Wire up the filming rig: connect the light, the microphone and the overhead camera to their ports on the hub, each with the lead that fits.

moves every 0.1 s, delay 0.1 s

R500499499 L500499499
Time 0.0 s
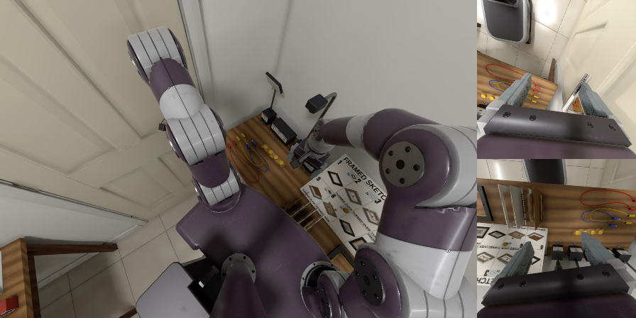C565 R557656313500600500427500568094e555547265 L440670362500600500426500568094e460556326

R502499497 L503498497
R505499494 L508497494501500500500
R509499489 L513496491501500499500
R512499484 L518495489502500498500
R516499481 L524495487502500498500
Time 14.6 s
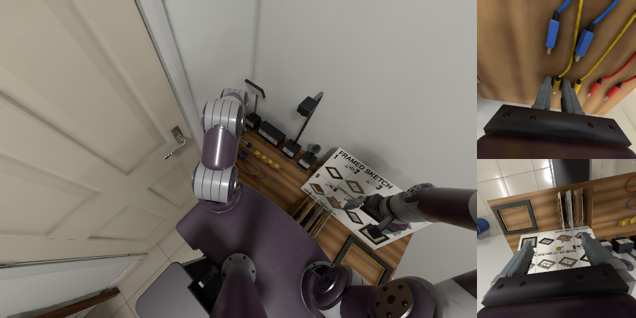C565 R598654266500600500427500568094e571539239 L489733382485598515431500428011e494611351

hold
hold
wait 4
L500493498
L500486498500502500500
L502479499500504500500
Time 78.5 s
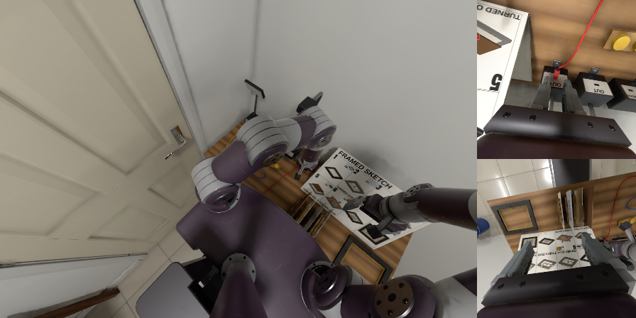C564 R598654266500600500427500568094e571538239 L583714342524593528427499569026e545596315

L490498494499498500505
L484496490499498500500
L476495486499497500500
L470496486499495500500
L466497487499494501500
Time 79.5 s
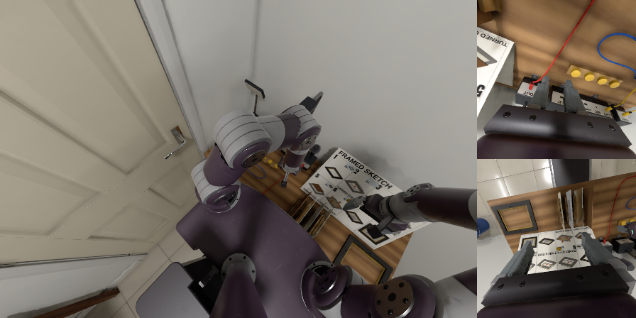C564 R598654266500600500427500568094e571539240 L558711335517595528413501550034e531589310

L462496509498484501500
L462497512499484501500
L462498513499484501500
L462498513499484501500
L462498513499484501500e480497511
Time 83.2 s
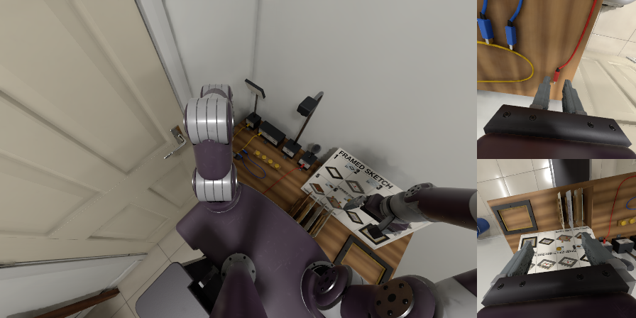C564 R598654266500600500427500568094e571538239 L473723359485598514430499429027e482597340

L497512502501500500500
L497513502
L498514502501500499503
L499512501
L500509499500500500496
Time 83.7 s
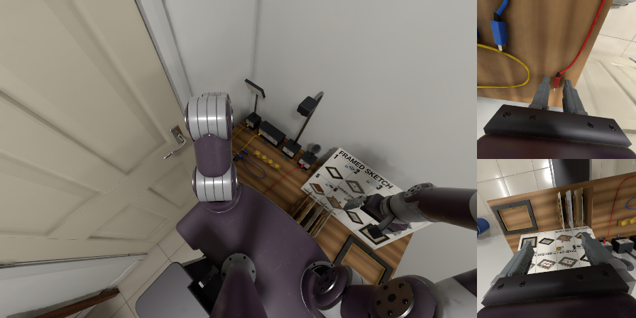C565 R598654266500600500427500568094e571538239 L471731360486598515430500429030e480605340

L500506499
L500504499
L500502499
hold
hold
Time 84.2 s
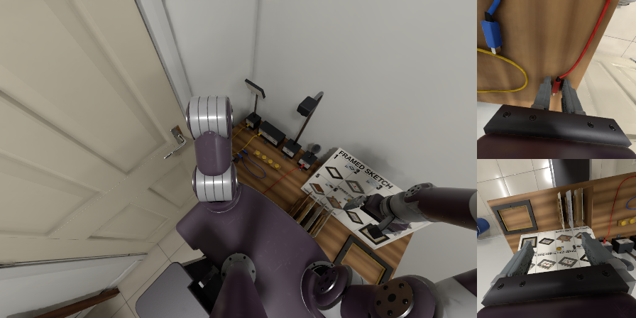C564 R598654266500600500427500568094e571538239 L471733361485598514430500429024e480608341

hold
hold
L500500498501500500495
L501500498
L502500499500500500500
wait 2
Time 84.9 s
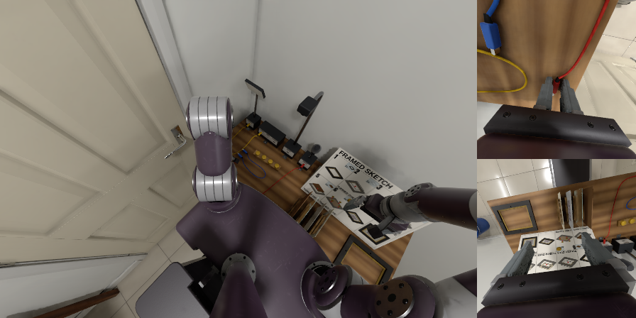C564 R598654266500600500427500568094e571538239 L472733360485598515430500429019e481608341

hold
L500500500500500500481
hold
L500500499
hold
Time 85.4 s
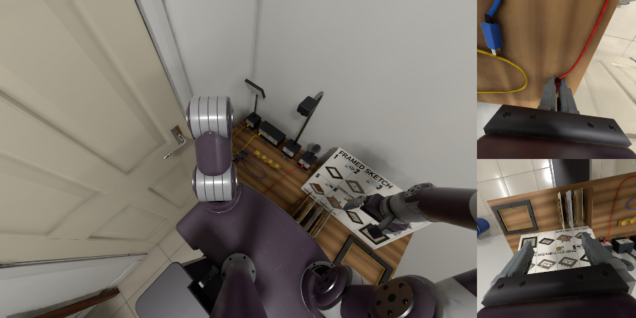C564 R598654266500600500427500568094e571538239 L472733360485598515430500429011e481608341

hold
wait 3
L501494498500501500500
L503488497500502500500
L505481498500503500500
L506475498500504500500
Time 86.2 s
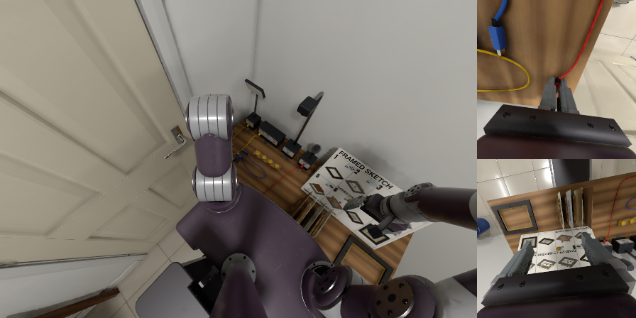C565 R598654266500600500427500568094e571538239 L473730360485598515428500430011e481606340

L509470498500505500500
L512468497500505500500
L513471496500506500500
L513475496499507500500
L515479495499510500500
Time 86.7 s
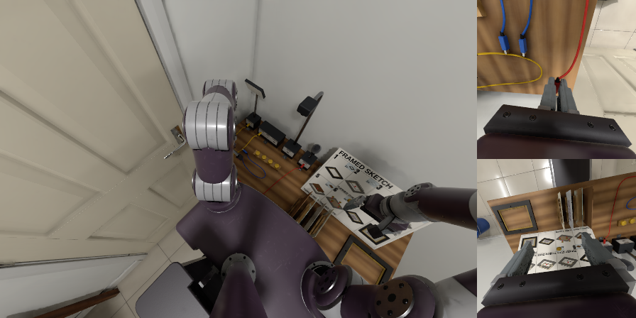C564 R598654266500600500427500568094e571538239 L479713359487598517420500439011e486588337

L517482496500513500500e509484488
L520484495500514499500
L523484494499514499500
L525484495500515500500
L526485496500515500500
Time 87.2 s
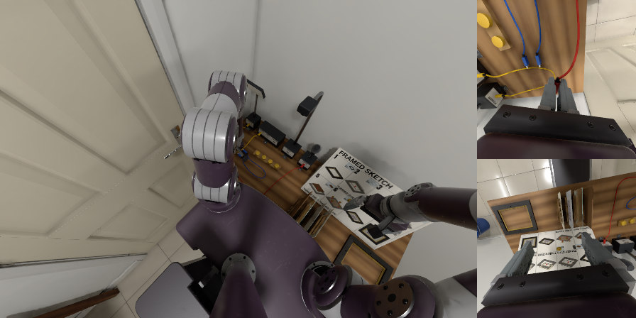C564 R598654266500600500427500568094e571538239 L490705356492598519409500460011e491581332

L527486496500515500500
L527487497500515499500
L527489497499515499500
L526490498499515500500
L524492500500515500500
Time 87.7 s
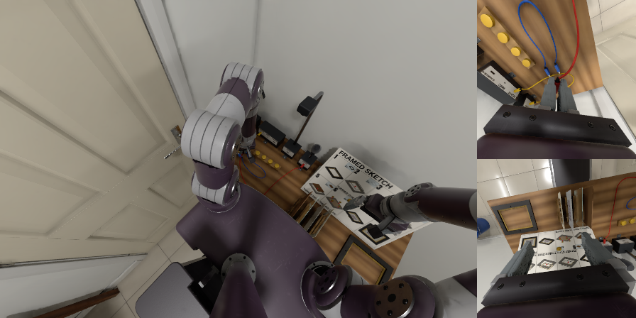C564 R598654266500600500427500568094e571538239 L504698355497598521401500487011e499574328

L522493502500515499500
L519495503500515499500
L517498504500515499500
L515501507500514500500
L514504509500514500500
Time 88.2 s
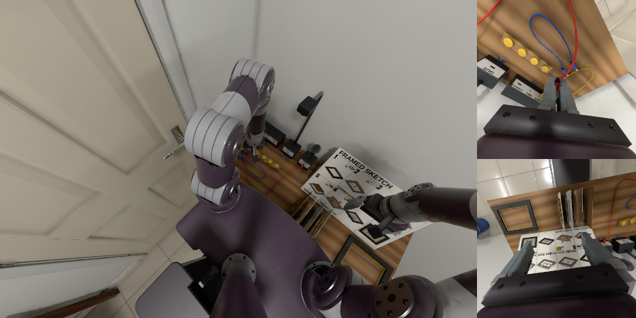C564 R598654266500600500427500568094e571538239 L516696357504598520402500519011e506572329

L514509510500515500500
L514512512501515499500
L514515513500515499500
L514517514500514500500
L514518515501514500500
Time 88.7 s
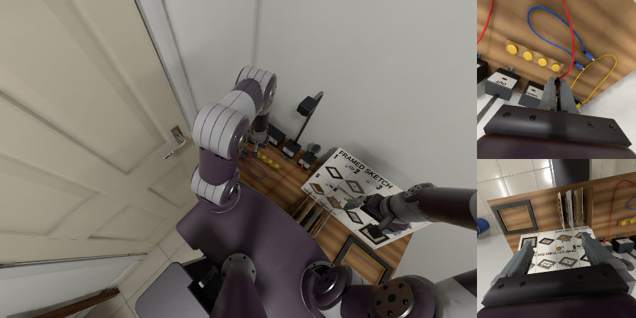C564 R598654266500600500427500568094e571538239 L523703363509598518410500544011e508579332

L513519516501515499500
L512519517500514499500
L511518517500512499500
L509519520501508500500
L507519522501504500500
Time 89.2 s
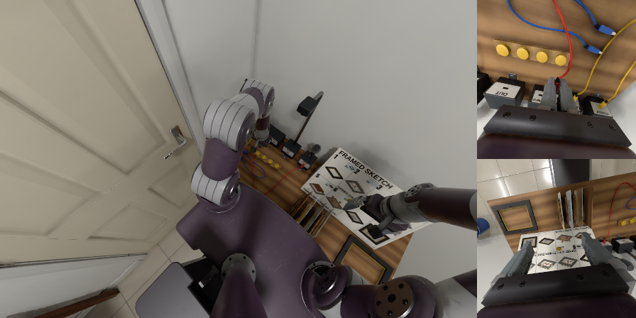C564 R598654266500600500427500568094e571538239 L530714372513598515424500565011e509593337

L505517520501503499500
L503515516
L501511513501501500500e502514511
L500508510501501500500
L500504505
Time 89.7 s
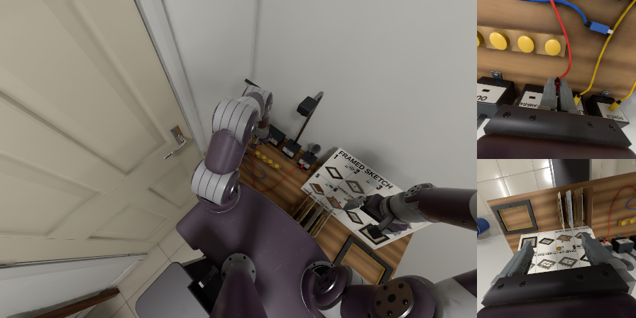C565 R598654266500600500427500568094e571538239 L533724382514598515428500569011e511606345

hold
L500498499500500500500
hold
hold
hold
L500499500
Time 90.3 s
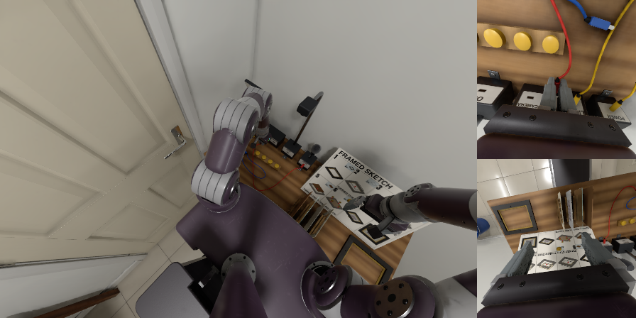C565 R598654266500600500427500568094e571538239 L533724383514598515428500569011e511606345

L501499501
L502499502
L503498503
L503498504
L503499504
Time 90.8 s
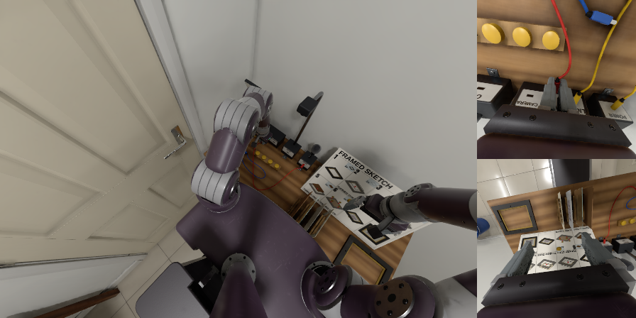C565 R598654266500600500427500568094e571538239 L534724384514598515428500569011e511606346

L502500502
L502499501
L502498501
hold
L501499500
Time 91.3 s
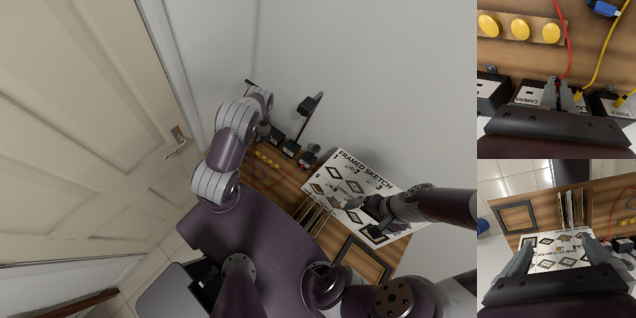C565 R598654266500600500427500568094e571538239 L535724386514598515428500569011e512607347

L501499501
L501499501
L501499501
L502499501
L502499502
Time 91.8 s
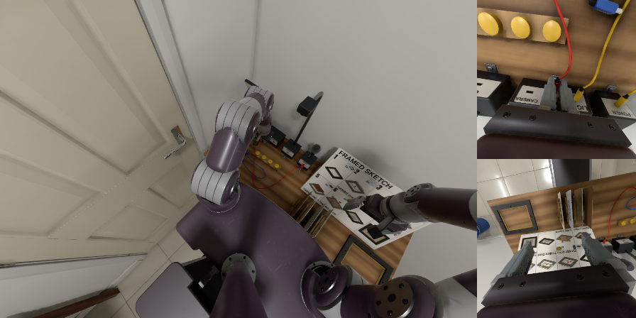C564 R598654266500600500427500568094e571538239 L536724387514598515428500569011e513607347

L499499499500500500500
hold
hold
L499499499
hold
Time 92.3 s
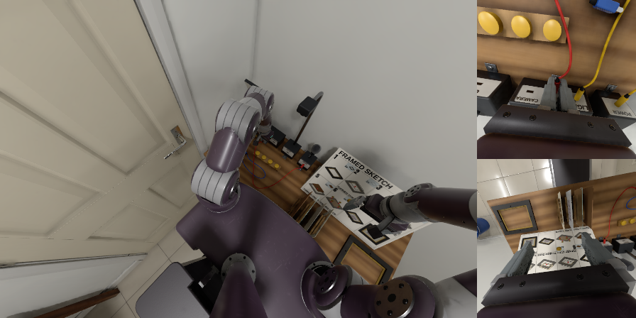C565 R598654266500600500427500568094e571538239 L536724386514598515428500569011e513607347

hold
hold
L500499501
L501499502
L502499502
L502499502
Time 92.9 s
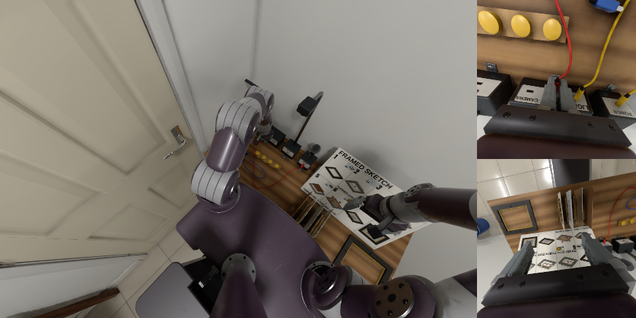C564 R598654266500600500427500568094e571538239 L536724387514598514428500569011e513607347

hold
hold
L501499502
hold
L501499501
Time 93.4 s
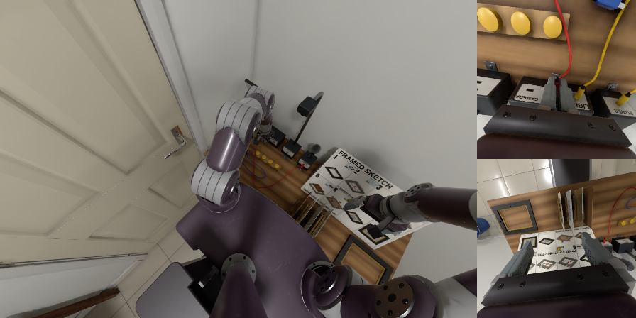C564 R598654266500600500427500568094e571538239 L537724387514598514428500569011e513607347

L501499502
hold
L501499502
hold
L502499502
L501500502
